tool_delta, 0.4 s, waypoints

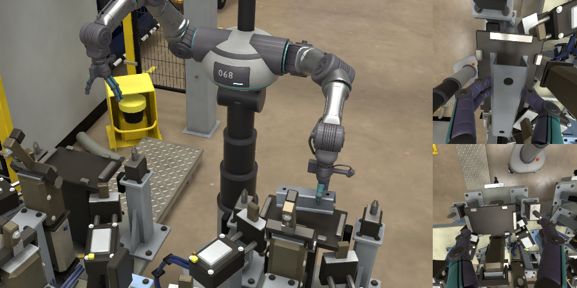R -303 749 1305, 0 100 0, 94 0 -33, 83, tips 0 -50 96, 8 49 97, -8 49 97. L 259 870 1026, 0 100 0, -33 0 -94, 28, tips 0 22 95, 8 -17 96, -8 -17 96. Camera 1931, 0 57 82, 100 -1 0

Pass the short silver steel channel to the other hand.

R500500500500500500498t500505500i500495500m500495500 L496496492500500501485t500463475i500532481m500532481
